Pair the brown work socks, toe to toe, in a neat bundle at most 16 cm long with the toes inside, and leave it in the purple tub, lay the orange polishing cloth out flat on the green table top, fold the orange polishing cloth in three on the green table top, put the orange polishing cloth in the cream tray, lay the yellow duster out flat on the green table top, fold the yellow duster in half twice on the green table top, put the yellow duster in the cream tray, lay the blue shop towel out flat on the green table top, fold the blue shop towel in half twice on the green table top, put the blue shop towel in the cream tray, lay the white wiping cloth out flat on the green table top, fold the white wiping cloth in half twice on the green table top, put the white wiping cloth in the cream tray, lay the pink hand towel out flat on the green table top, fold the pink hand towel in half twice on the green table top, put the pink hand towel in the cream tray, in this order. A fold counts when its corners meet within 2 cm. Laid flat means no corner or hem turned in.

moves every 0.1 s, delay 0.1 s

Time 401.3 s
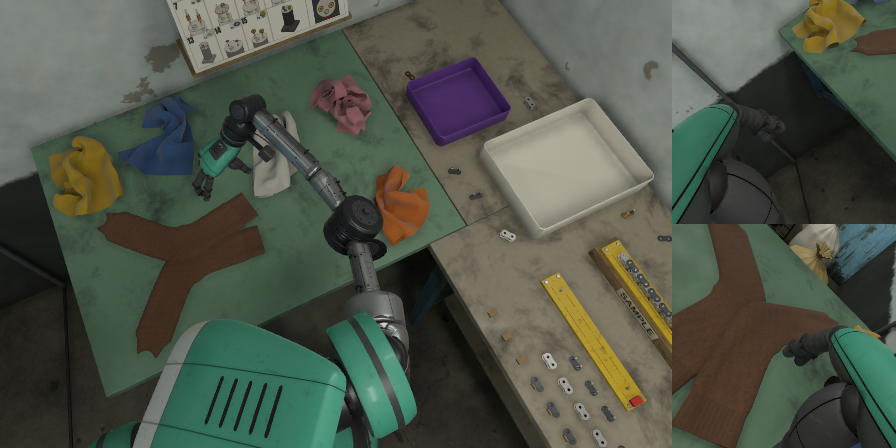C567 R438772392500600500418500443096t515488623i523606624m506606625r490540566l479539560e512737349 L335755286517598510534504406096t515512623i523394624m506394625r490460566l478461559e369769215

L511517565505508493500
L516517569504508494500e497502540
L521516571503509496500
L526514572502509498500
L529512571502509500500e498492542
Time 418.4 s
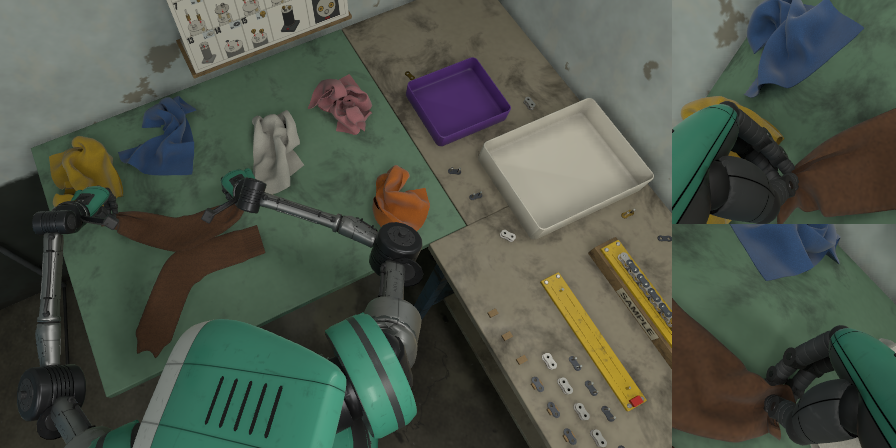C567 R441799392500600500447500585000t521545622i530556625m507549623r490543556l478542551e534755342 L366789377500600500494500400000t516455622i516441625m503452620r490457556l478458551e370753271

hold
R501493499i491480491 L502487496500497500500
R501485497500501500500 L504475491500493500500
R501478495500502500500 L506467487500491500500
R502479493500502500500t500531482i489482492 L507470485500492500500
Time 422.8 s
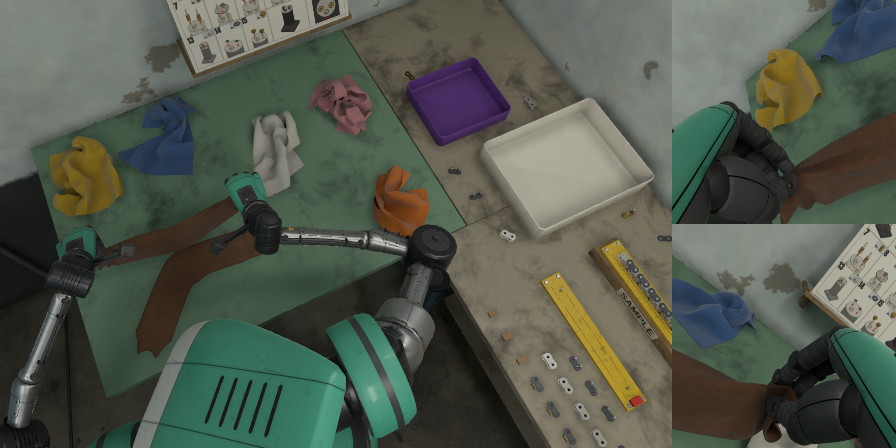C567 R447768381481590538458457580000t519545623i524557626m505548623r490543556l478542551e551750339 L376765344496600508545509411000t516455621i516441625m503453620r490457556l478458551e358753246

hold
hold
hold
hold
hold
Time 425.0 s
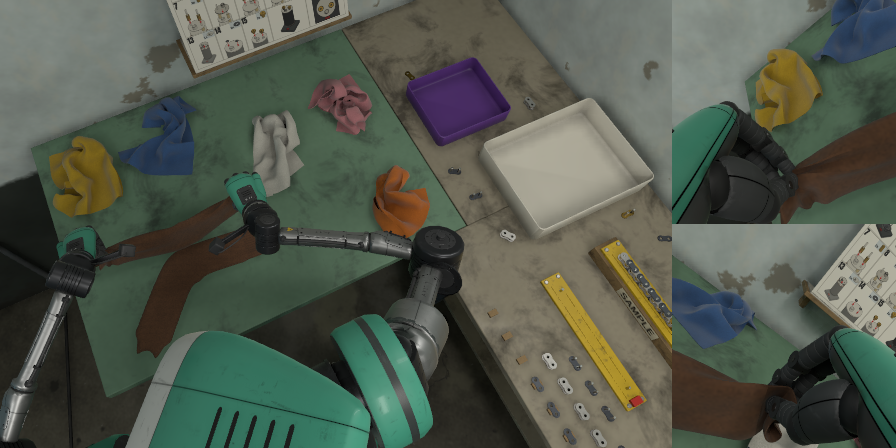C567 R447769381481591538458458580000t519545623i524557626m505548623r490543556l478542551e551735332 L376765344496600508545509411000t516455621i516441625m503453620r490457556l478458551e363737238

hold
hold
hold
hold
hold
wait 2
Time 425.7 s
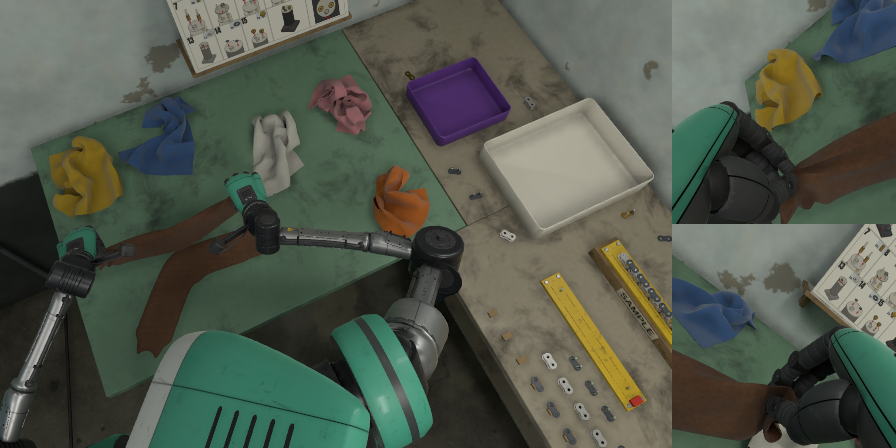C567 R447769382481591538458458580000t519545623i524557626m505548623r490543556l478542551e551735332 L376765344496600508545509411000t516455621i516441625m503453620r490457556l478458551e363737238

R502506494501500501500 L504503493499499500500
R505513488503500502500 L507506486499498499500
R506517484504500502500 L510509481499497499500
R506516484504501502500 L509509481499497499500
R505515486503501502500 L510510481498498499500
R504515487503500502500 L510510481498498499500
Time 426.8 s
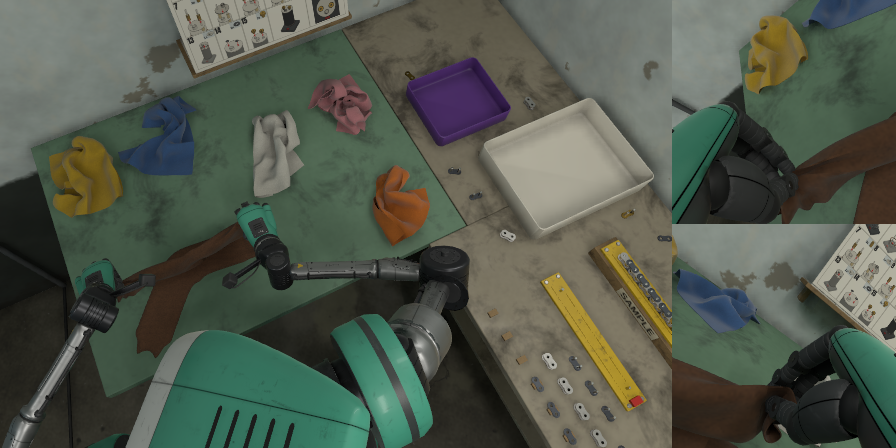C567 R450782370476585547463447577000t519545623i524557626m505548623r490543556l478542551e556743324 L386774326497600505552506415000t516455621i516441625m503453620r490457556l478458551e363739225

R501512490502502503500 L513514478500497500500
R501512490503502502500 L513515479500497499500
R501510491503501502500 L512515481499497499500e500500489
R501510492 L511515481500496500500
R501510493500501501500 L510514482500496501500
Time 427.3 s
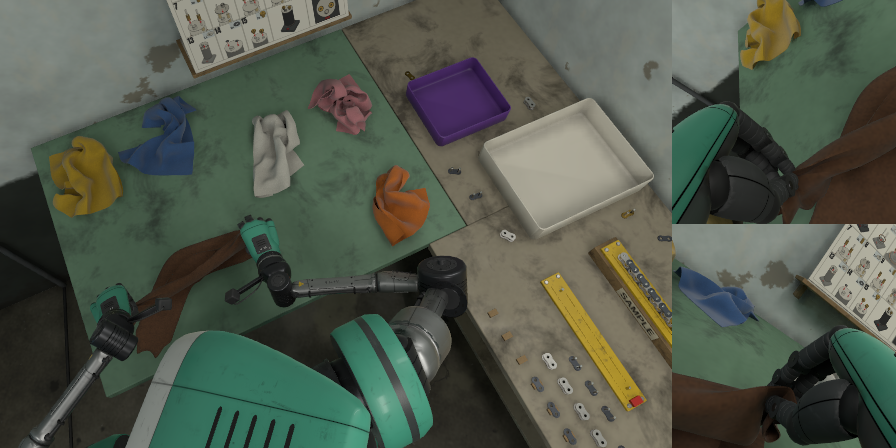C567 R451788365474582551468443575000t519545623i524557626m505548623r490543556l478542551e556746320 L392782316498600505557505418000t516455621i516441625m503453620r490457556l478458551e363739219

R501508493 L510514483501496500500
R501507493499502501500 L509514484501496500500
R501507494 L509515484501495500500
R500506494 L509515485501495500500
R500506495500501500500 L508515486501496500500
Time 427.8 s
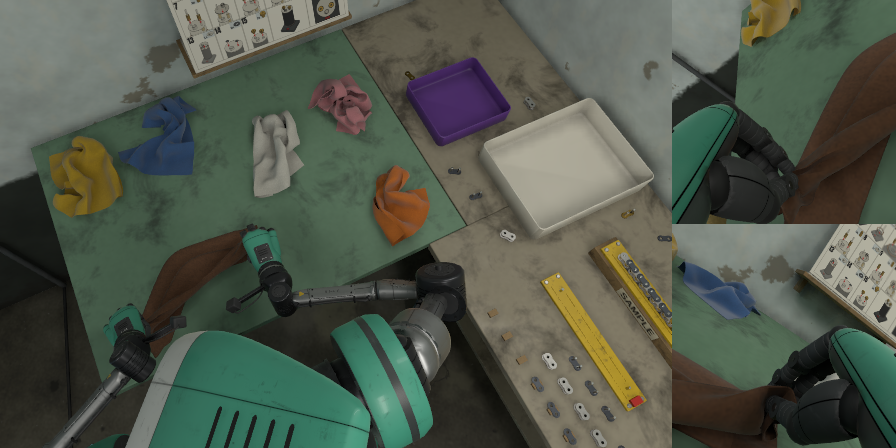C567 R451792362474582551470443576000t519545623i524557626m505548623r490543556l478542551e555748319 L397789307497600507563507423000t516455621i516441625m503453620r490457556l478458551e366742214

R500505495 L506514488501496501500
L504509492
hold
hold
hold
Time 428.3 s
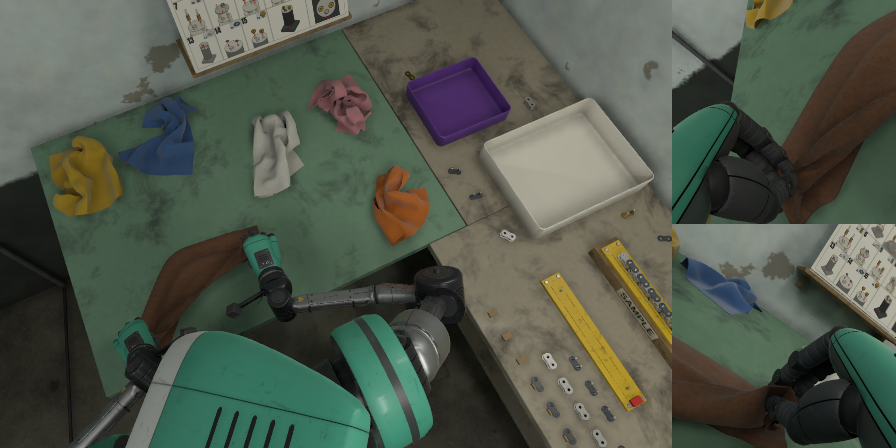C567 R451794360474582551471443577000t519545623i524557626m505548623r490543556l478542551e555749318 L399794303496600508566509426000t516455621i516441625m504453620r490457556l478458551e367743212

hold
R499488506502500501500 L496488505503501501500
R498476512503499501500e502491508 L493477511506503503500
R497470516504499501500 L490471515507504504500
R497473517504499501500 L490473516507504505500
R495476517504499501500 L489476517507504505500
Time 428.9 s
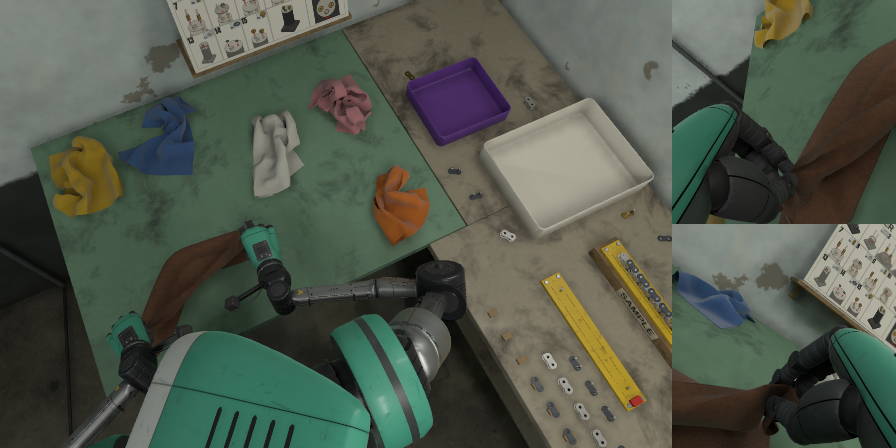C567 R450785365473579554471439574000t519545623i524557626m505548623r490543556l478542551e555746321 L396785308492599515563516424000t516455621i516441625m504453620r490457556l478458551e365740212

R494478519505499501500 L488477519507504505500
R493481521505498501500 L486479523508504504500e494492506
R492484523506498502500 L484481527508503505500
R490486525506499502500e492495509 L481482531508503505500
R489487526506499502500 L481483534508503505500
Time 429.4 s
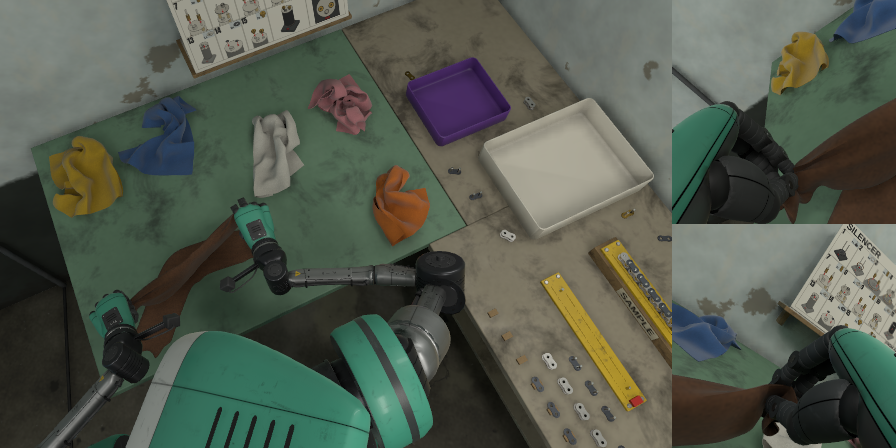C567 R447776376469574560470433568000t519545622i524557626m505548623r490543556l478542551e553744324 L389775320485595528556531423000t516455621i516441625m503453620r490457556l478458551e363738216

R489489525506499502500 L481484534508503505500
R491492523507499502500 L482487531509503505500
R493493518507499502500 L487490524509503505500
R495496511506498502500 L491495515509502505500
R500502500506499502500 L499502503510501505500
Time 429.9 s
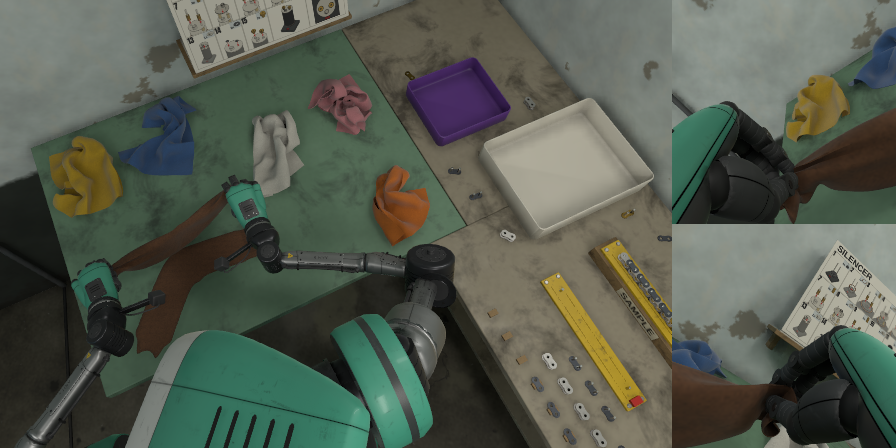C567 R442771387466566567471425559000t519545622i524557626m505548623r490543556l478542551e549744326 L380768335479588542548546426000t516454621i516441625m503453620r490457556l478458551e363739220

R504509489506500502500 L505509491511499505500
R507516480506500503500 L511516481512498505500e506506481
R508521474506500503500 L514521474512498504500t504474485
R509522474506500503500 L516523472512498504500
R508520475506500503500e503508490 L516523473512498504500
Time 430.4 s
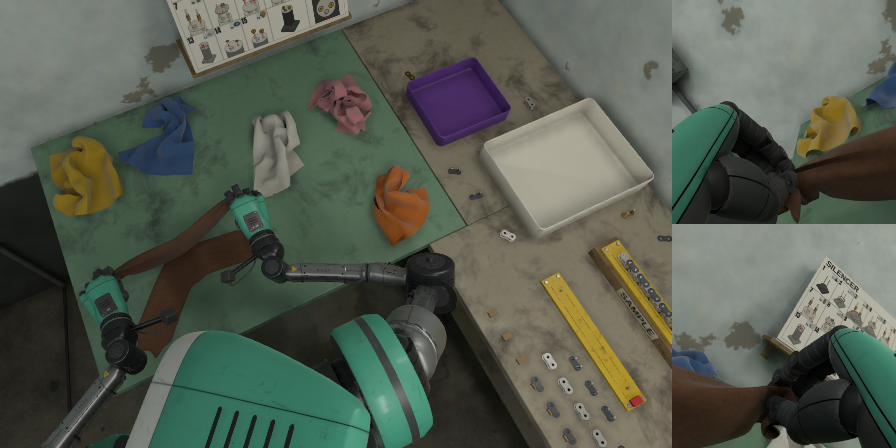C567 R444777380463557573474418551000t519545622i524557626m505548623r490543556l478542551e551748321 L384774329471577557545563437000t516453621i516440626m504454620r490457556l478458551e367742211

R507516480505500503500 L515520476510498504500
R505513483 L513517479508499503500i504523491m501504498
R504511486502500501500 L511516481506499502500
R504510487 L511516482506499502500t502478487
R504510488502500501500 L511515482506499502500m500502500
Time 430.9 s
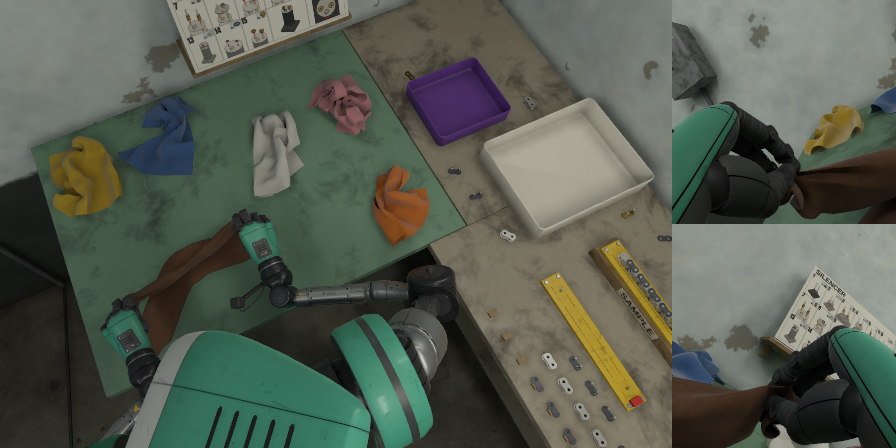C567 R447784371461551577477414545000t519545622i524557626m505548623r490543556l478542551e552751318 L391783318466566567543574448000t516442616i524449624m505458617r490457556l478458551e372746204

R503509488502500501500 L512514482506500502500t503487493i496512495
R502508490502500501500 L511514483506499502500
R502507491502500501500 L511514483506499502500i496509496
R501506493 L510512484506499502500m500502499
R501504494502500500500 L509511485506500502500i496508496e506505498
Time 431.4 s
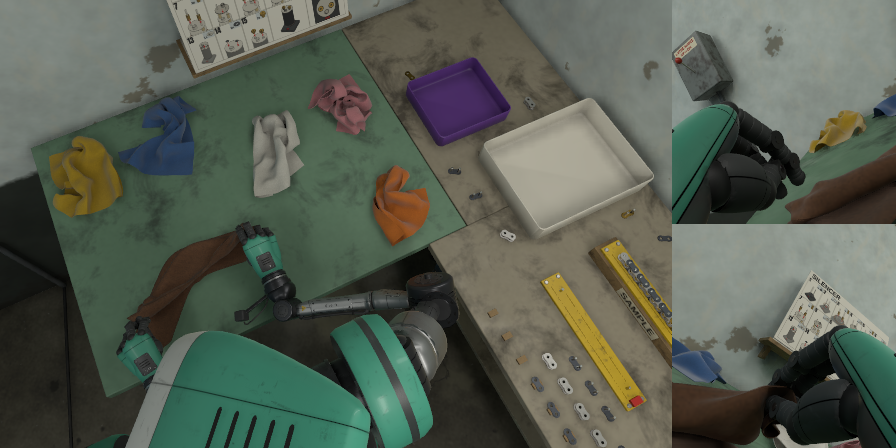C567 R448788365460548578478412543000t519545622i524557626m505548623r490543556l478542551e551753315 L396789309463557573540581457000t514436613i523455622m505459618r490457556l478458551e376749201

L506507491i497510495m500503498
L503503496502500501500t503492495m500500501
Li498512494
R500500500 Li496510495m500501500
Li496511495
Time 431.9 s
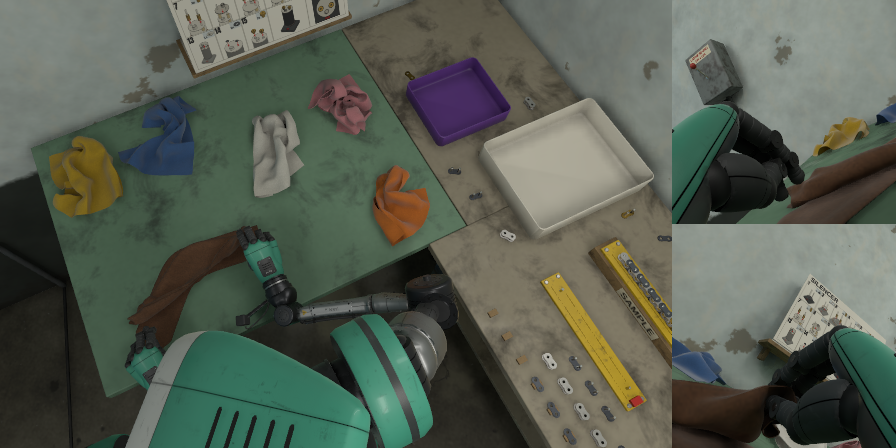C567 R449789364460547579478412542000t519545622i524557626m505548623r490543556l478542551e551754315 L398792306462553576539584462000t517435613i523454622m505461617r490457556l478458551e377750201

Rt500527485i496480491m500489493 L499498500498500500500t502495497i496509496m500500501r500500501l500500501
R500500499t498514494i498488495m500497498r500499504l501498502 L498495500496500499500t500507504i498502499m501494504r500501504l500500503
R500501499t496496500i500498498m501508501r500496505l500499504 L498492500494501498500t500523510i501492502m501484507r500502508l501502507
R501501498t496488502i500503499m502513502r500499505l500499505 L498491500493501498500t500529511i502489502m501483507r500501506l501502504
R502501498t495488502i499501499r500500503l500499504 L498491500493501498500t499529511i501491502m501483507r500500502l500501502
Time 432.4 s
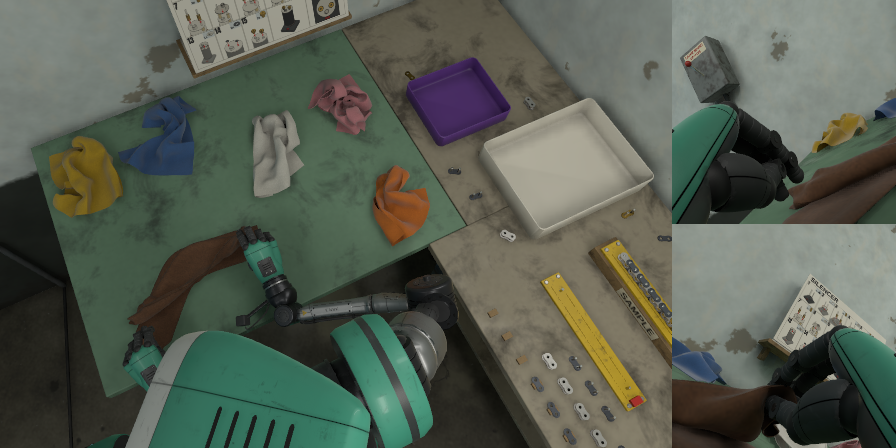C567 R449789364460547579478412542000t519543623i524558626m505552623r490540561l478540554e551754315 L398790306463558573540581456000t516435614i524451623m505460618r490459562l478460556e375748200

R502500497t496486502i500507500m501512502r500500502l500500502 L499491500494501498500t499530511i501490502m501483507r500500502l500500502
R502500495t499494500i500505500m500505500r500500502l500500502 L498491500492501497500t499530511i501490503m501482508
R503500493499500500500t500496500i500504500m500503500r500500502 L497490502487501495500t499531511i502487503m501483507r500500502
R505501491i500502500m500501500r500500502 L496488503484502494500i501488503m501479509r500500502l501500501
R507500488499501500500r500500502l501500501 L496487505483502493500t499532511i501484503m501474509r500501501
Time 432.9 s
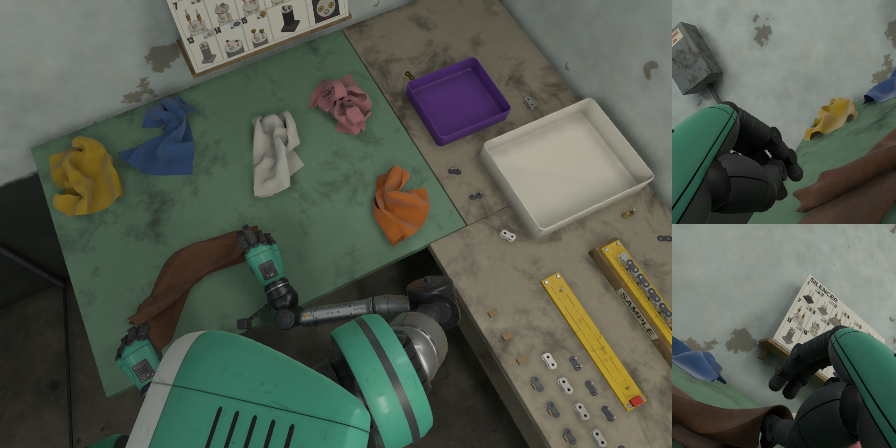C567 R450790362460548578478412542021t515529624i524564625m506565625r490541564l478540558e553754314 L397786306468571562544569443000t516436612i523451622m505460616r490459565l478460558e370741199

R508500486499500500500t500499500i500502500m500501500 L496488506483502493500t499532512i502488504m501482509r500501501
R508500485499500499500 L495489507483501493500i501483504m501477510l500501501
R507500486499500499500t500498500i500502500m500501500l500499501 L495490507482501493500t499533513i501486505m501481510
R506500487i500501500 L495492507482502492500t499536512i502483504m501476510
R505499490496500498500t500497500i500502500m500503500e507495501 L495495506484502493500t499533513i502486505m501478511e491492514
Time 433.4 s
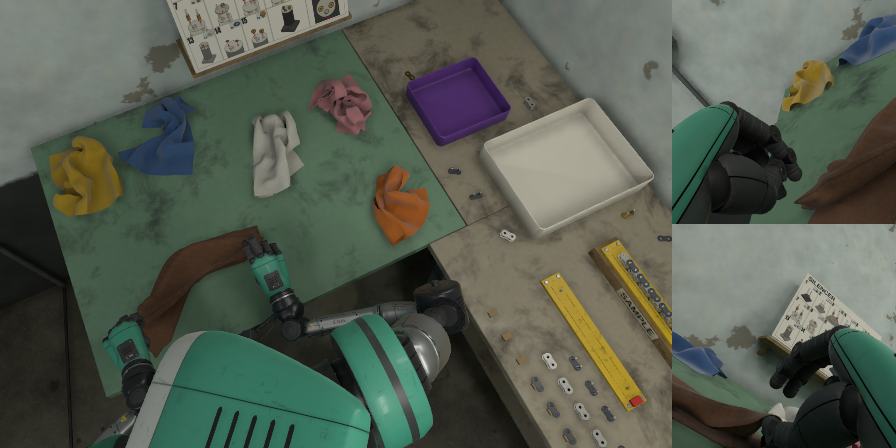C567 R454790355461549578478413544025t515527624i524567625m507567625r490541566l479539559e557753311 L395781308480590539549544425000t516436612i523451621m505460614r490460566l479461560e365736204

R504496492490500495500i500502500 L496498506488501494500t499536513i502483504m501473511
R503492495486500493500t501497500i500504500m500504500 L497499505490500495500t499533513i502486505m501478511
R503490495484500492500 L497499505491500495500t499537513i502482504m501472511
R503486496484500492500t500496500i500503500m500503500 L496499505491500496500t499533513i502486505m501478511
R503483497484500493500t500497500i500502500 L496500506491500496500t499537513i501480505m501472511
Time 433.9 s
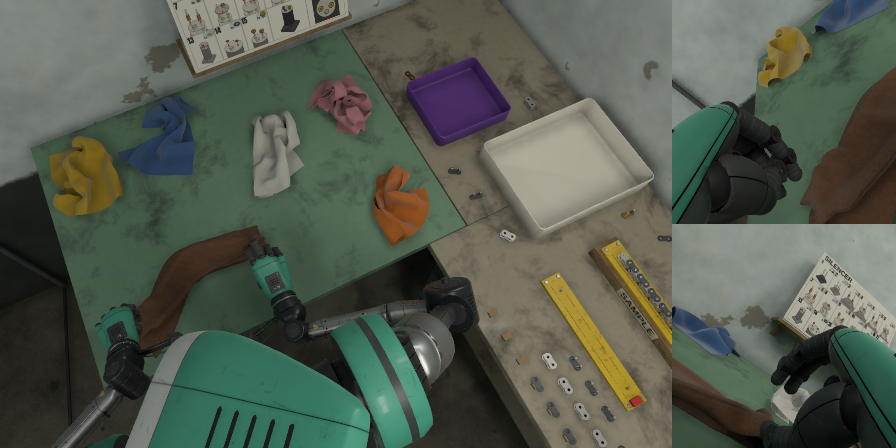C567 R456787351467567566470426560033t515523624i524571625m507571625r490541566l478539560e562748313 L393781310490597520551523417000t516437612i523451621m505459614r490460566l479461560e363735209

R503481499485500493500t500496500i500503500m500503500 L496500506491500496500t499533513i501485505m501481510
R503479499485500492500 L496499506491500495500t499537512i501481504m501476510
R503477500484500492500t500496500i500504500m500504500 L496499505491500495500t499533512i502486504m501481509
R502477501484500492500e499485516 L497499505491500496500t499537512i502481505m501475510
R501481501487500494500 L498499504493500497500t500537512i501475505m501470510
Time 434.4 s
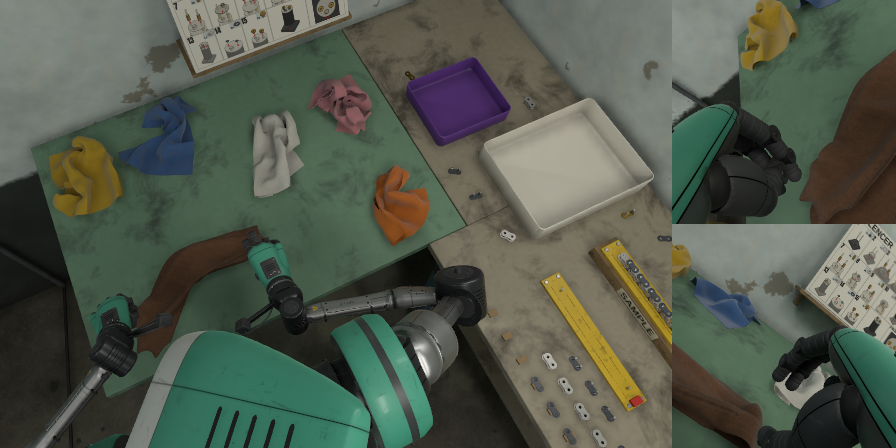C567 R458778349477586545461449577043t515518624i524576625m507576625r490541566l478539560e564742319 L391781313498600505552505415000t516438612i523452620m505457615r490460566l479461560e362737216

L499499503t499543512i502474505
R501497499498500499500
R501500499 Lt499542512i502474506m501474510
Lt499541512
Lt499540512
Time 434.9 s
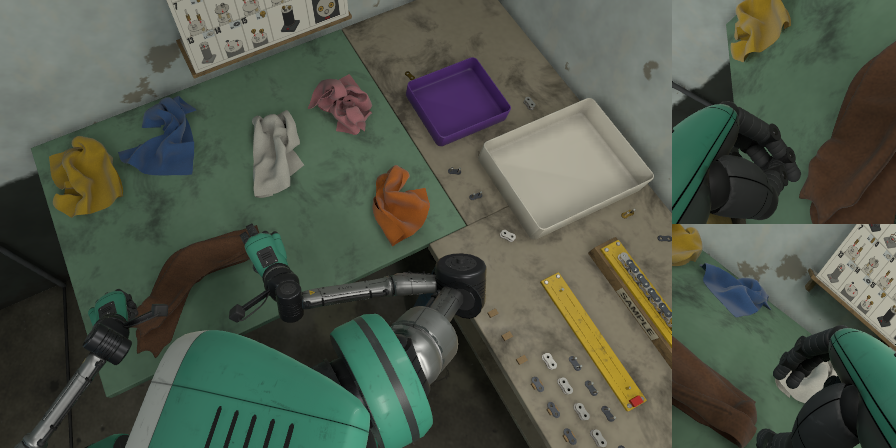C567 R458774349481591538459458581045t515517624i524577625m507577625r490541566l478539560e563740320 L391780313500600500553500415000t516439612i522452619m505453613r490460566l479461560e362738217

hold
Lt500539512
Lm501475511
hold
hold
hold
hold
Lm501476511
hold
Lt500535512
Lt500536512
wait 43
Lt500534511i503478506
Lt500539513i502471507r500500501
Lt498545514i503464508m500467512r500501515l501502506
Lt499557514i502452507m500459513r498490540l500498528
Lt495568510i498451502m499454512r496455552l496472546
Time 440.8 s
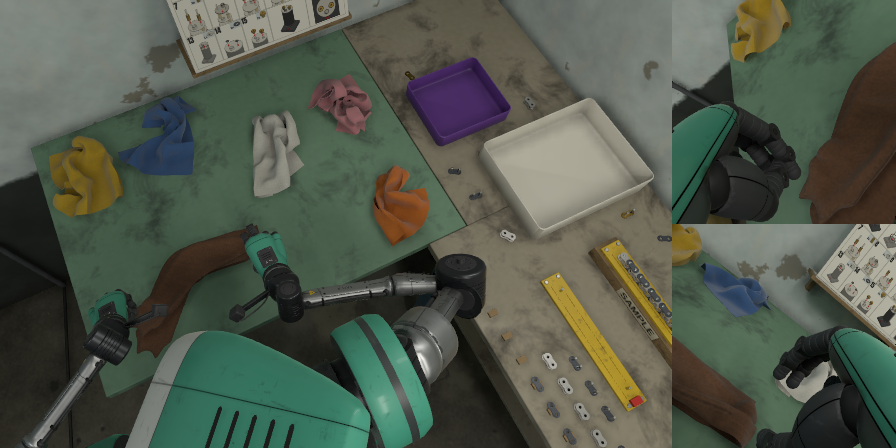C567 R458775349481591538459458581045t515517624i524577625m507577625r490541566l478539560e563740320 L391781313500600500553500415014t516461622i525429627m505435622r490462577l479463564e362738217

Lt500536498i496477497m499473502r497441537l493442536
Lt501518497m499481499r499449513l493439511
Li499497499r501474499
Lr501488498
L501501500500499500500t500493501i499503500m500502499r501500499l500502501
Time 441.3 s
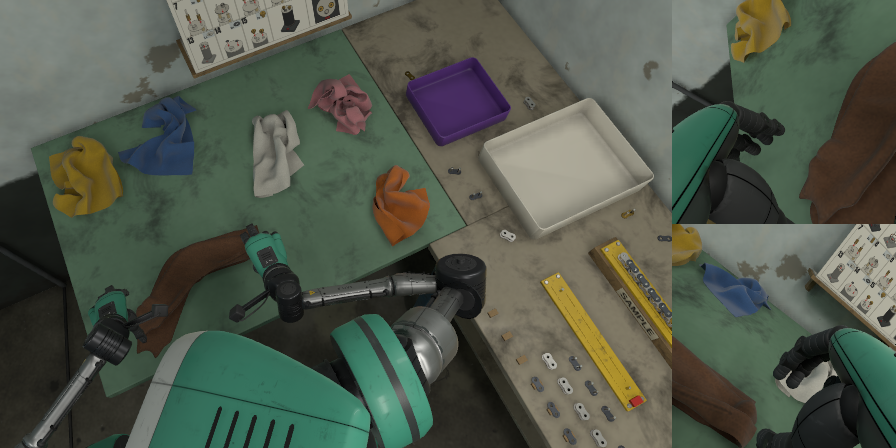C567 R458775349481591538459458581045t515517624i524577625m507577625r490541566l478539560e563740320 L391781313500600500553500415096t515512623i521395625m504394626r487396623l472398603e362738217

L503507499500495500500t500492501i500505501m500505500l500503502
L505513498500491500500t500490501i500506501m500507500r500507499l500505503
L505515497500489500500t500492500i500509500m500511500r500510499l501508503
L505515498500489500500t500492500i500512500m500512500r500511500l501510504
L504514498500489500500t500490500i500511500m500512500r500513500l500507503
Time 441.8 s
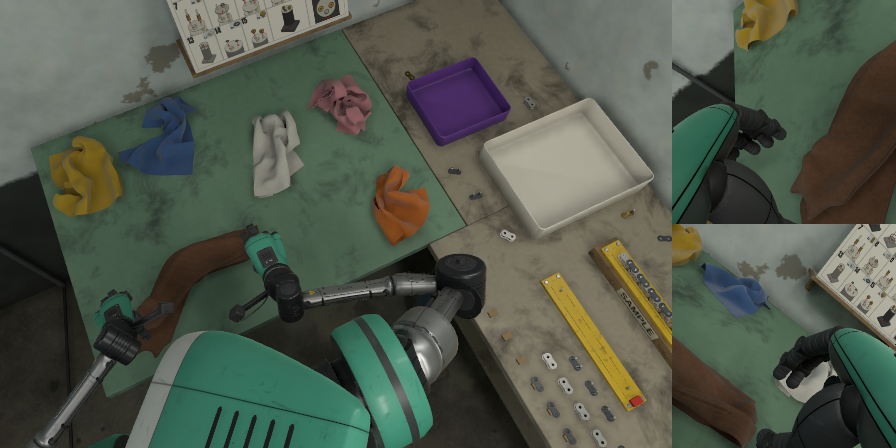C567 R458775349481591538459458581045t515517624i524577625m507577625r490541566l478539560e563740320 L393785313500600500562500422079t515499624i521406626m504405625r488405621l472406607e366743219

L504513498500489500500t500487500i500511500m500512500r500512500l500510501
L503513499499489500500t500487500i500511500m500512500r500512500l500513500
L502512500499490500500t500489500i500511500m500512500r500512500l500510500e507509508
L501511500500493500500t500495500m500507500r500506500l500504500
L500509500t500492499i500505499m500502499r500505500l500504500
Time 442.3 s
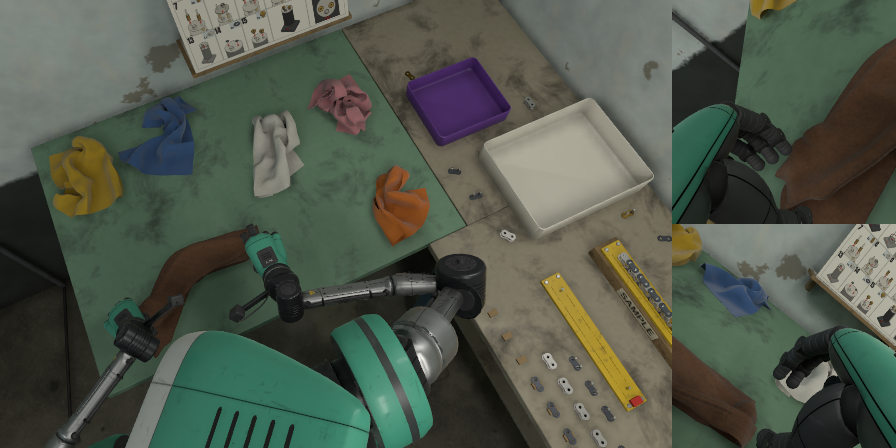C567 R458775349481591538459458581045t515517624i524577625m507577625r490541566l478539560e563740320 L394792312500600499576500435043t515482624i521424626m504424625r488425622l472422609e370748222

L500509499t500501500i500503500m500502500l500502500
L500509499t500497500i500503500m500504500r500503500l500503500
L501508499t501488498i500507499m500504500
L500507500t500498500i500501500m500502500
Lt500493499i500505500m500503500r500505500l500505500
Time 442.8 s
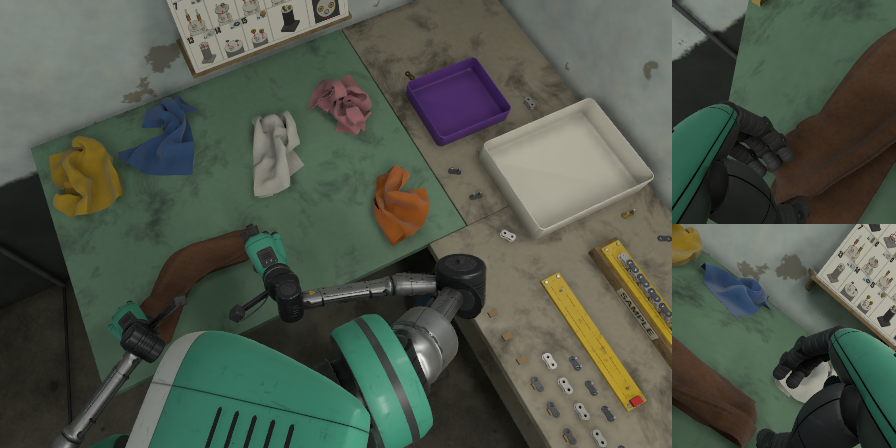C567 R458775349481591538459458581045t515517624i524577625m507577625r490541566l478539560e563740320 L395796312500600500577500436027t516473623i521432625m504429625r488429622l472426609e371749221

Lt499505501i500498500m500500501r499500500l500501500
Li500498500m500499500r500499500l500499500
hold
Lr500499500
Lt501500500r500501500l500501500
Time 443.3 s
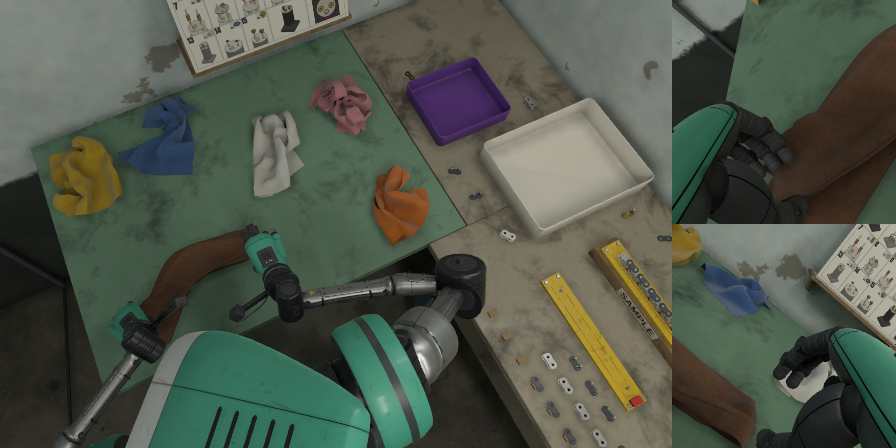C567 R458775349481591538459458581045t515517624i524577625m507577625r490541566l478539560e563740320 L394797312500600500576500436032t515477624i521430625m504429625r488429622l472427609e371749221

L501500500t501497500r500505500l500505500
L502500499t501490498i500504499m500502499
L503500498t500497500i500504500m500505500r500502500l500502500
L504499497t500491498i500505499m500503500r500502500l500502500
Lt502479493i500511497m500506498r500502500l500502500
L503500498t504467485i499518494m500509497r500503500l500503500
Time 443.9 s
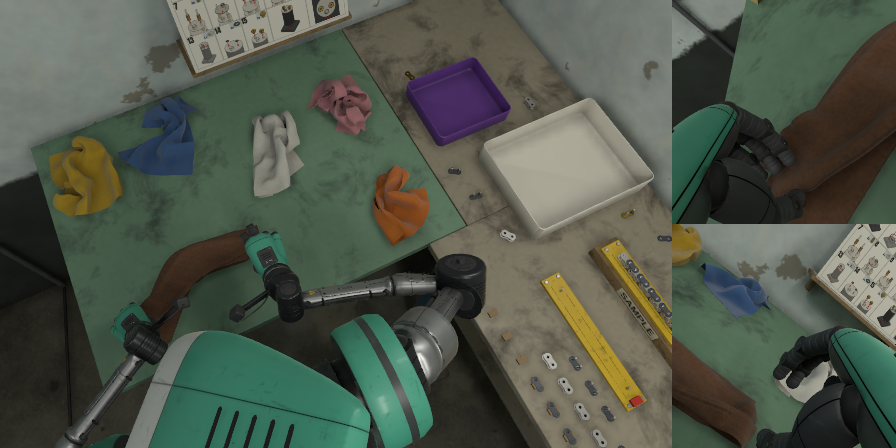C567 R458775349481591538459458581045t515517624i524577625m507577625r490541566l478539560e563740320 L396797311500600500576500436012t516462621i521437624m504434624r488435622l472432609e371750221

L502500498t503474488m500509497r500503500l501503500
L502500498i499512496m500506498r500504500l501504500
L501500498i500514496m500504500r500504500l500504500
L502500498t503483491i500515495m501505499r500504500l500504500
Li499516494r500503500l500503500
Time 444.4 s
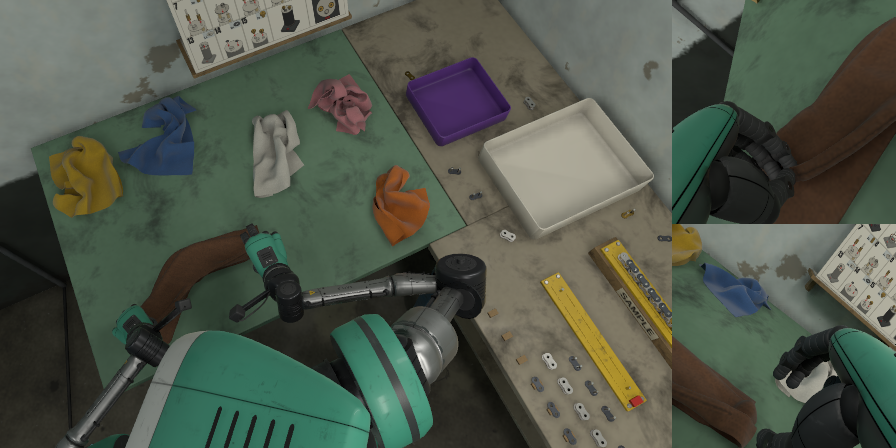C567 R458775349481591538459458581045t515517624i524577625m507577625r490541566l478539560e563740320 L397797310500600500576500436000t516451618i522441624m504442623r488440622l472438609e371750220

Lt503485493i499514495m500505499r500503500l500503500
Lt502488495i499513496m500504499
Lt503483491i499516494m500506498r500502500l500502500
Lt503484492r500502500l500502500
Lt503481490i499518493m500507498r500502500
Lt504480489i499519493
L501500499m501508497r500501500l500501500
Lt504479488i498520492m501508497r500502500l500502500
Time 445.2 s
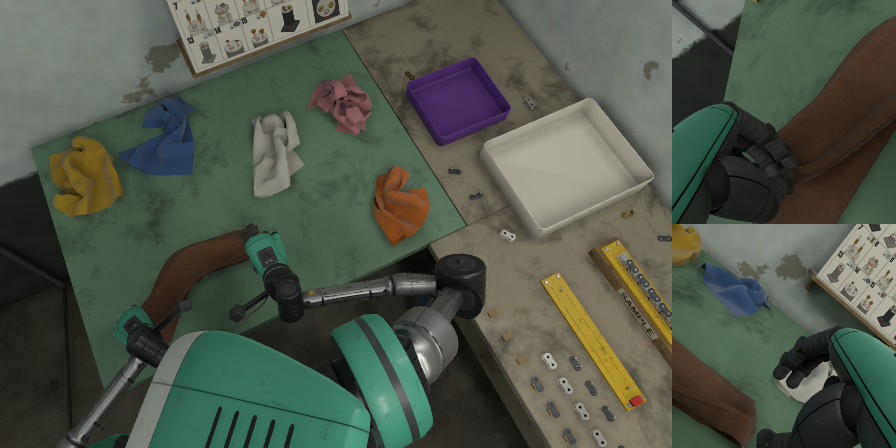C567 R458775349481591538459458581045t515517624i524577625m507577625r490541566l478539560e563740320 L397797310500600500576500436000t516451619i522441625m504443624r488445622l472443609e371750220

Lt504478488
hold
Lt504477487i499521491m500508496r500501500l500501500
Lr500501500
Lm501509496l500501500
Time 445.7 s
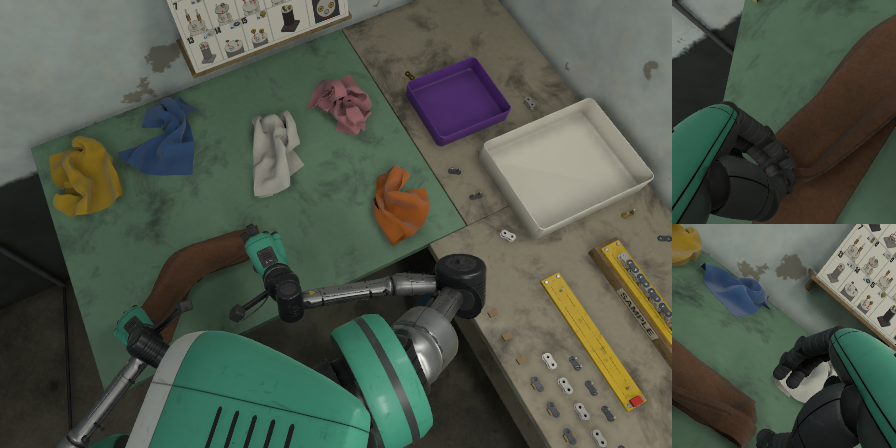C567 R458775349481591538459458581045t515517624i524577625m507577625r490541566l478539560e563740320 L397797310500600500576500436000t513450620i517441625m503444624r488447622l472445609e371750220

hold
L500499500500499500500
L500496497500494500500
L500494494500488500500
L501495492500485500500
L501497491500485500500
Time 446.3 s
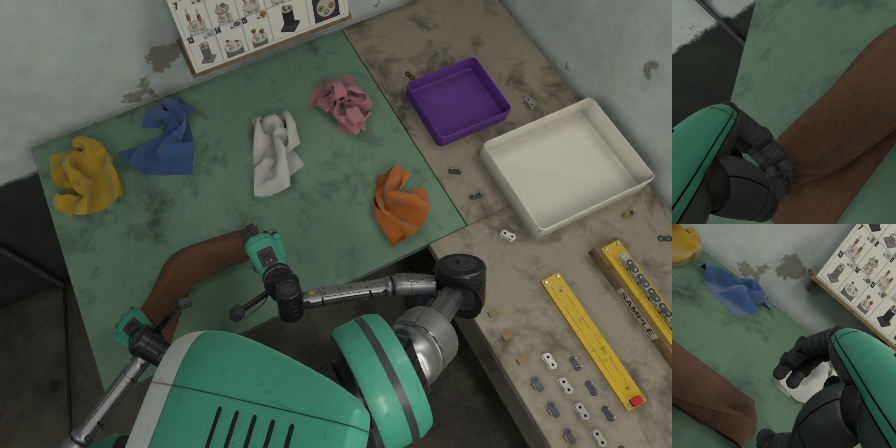C567 R458775349481591538459458581045t515517624i524577625m507577625r490541566l478539560e563740320 L397796308500600500584500446000t514450620i517441625m504444624r488448622l472446609e374752221

L500499491500485500500
L499501490499485500500
L499502491499485501500
L500503492500487501500
L502502495500492500500t504487494i502517494m501506498r500499500l500499500e504503503
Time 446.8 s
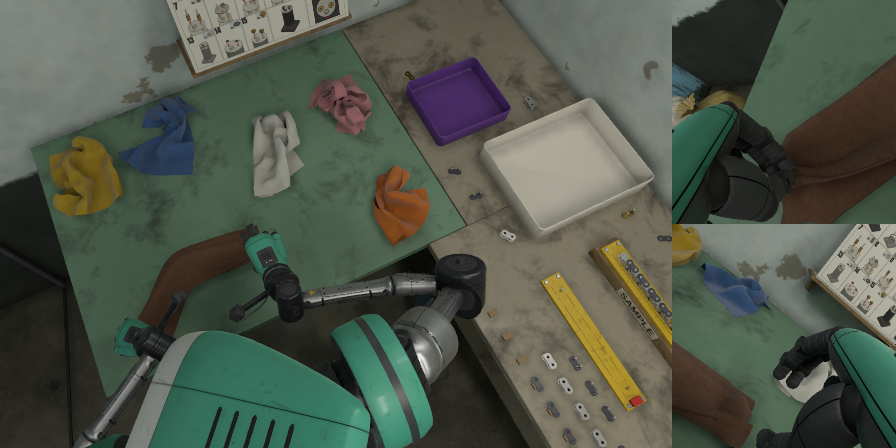C567 R458775349481591538459458581045t515517624i524577625m507577625r490541566l478539560e563740320 L397796303500600500595500469000t514450620i517441625m504444625r488448622l472446609e378756222

L503501496t502504502i503506498m500500499r500494500l500494500
L503499498t501515504i503499499m500496500r500492500l500493500
L504499499t500516504i502501499l500494500
L504499500t500519503i501495500m500493501r500494500l501493500
L503499499500501500500t500508501i501496501m500496501l501496500
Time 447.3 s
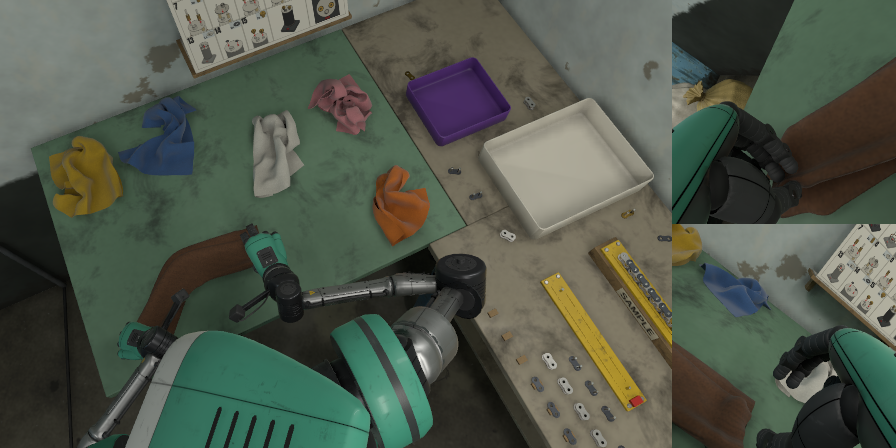C567 R458775349481591538459458581045t515517624i524577625m507577625r490541566l478539560e563740320 L399796302500600500596500472013t515467624i521440625m504439625r488439622l472437609e379757223

L502498499500507500500t500505500i500495500m500495500r500495500l500495500
L500496499500514500500t500501500i500497500
L499494499500518500500t500503500i500496500m500496500r500495500l500495500
L498493499500519500500i500497500r500497500
L499491499500519500500t500504500i500496500m500496500r500496500l500496500
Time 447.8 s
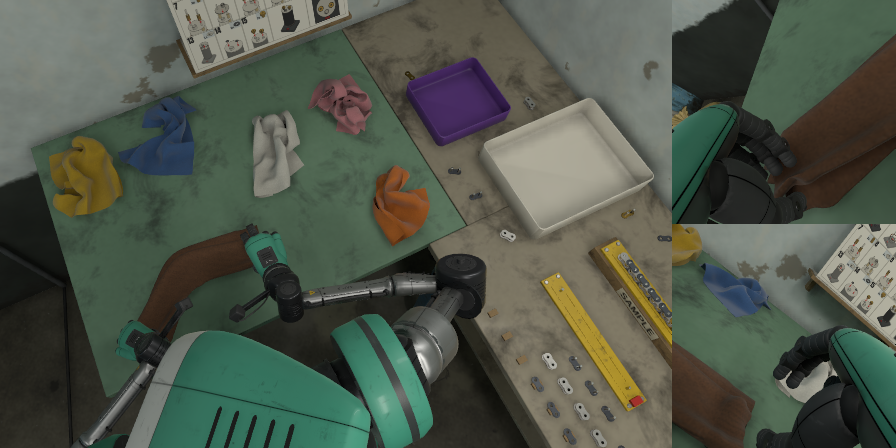C567 R458775349481591538459458581045t515517624i524577625m507577625r490541566l478539560e563740320 L399794302500600500587500451025t515473624i521433625m504433625r488432622l472430609e374752218

L498489498500518500500
L497487498500518500500t500504500i500496500m500496500r500496500l500496500
L496486498500519500500
L495485498500519499500t500504500i500496500m500496500r500496500l500496500
L496486497500517499500i500497500
